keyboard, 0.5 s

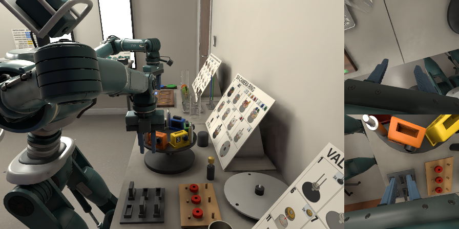R -84 366 629, 1 100 0, 100 -1 2, 24. L -93 307 1103, 0 100 0, -49 0 -87, 62. Base. Camera 505, -1 37 93, 100 2 0

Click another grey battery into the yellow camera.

R> a40 f49 s50 e1
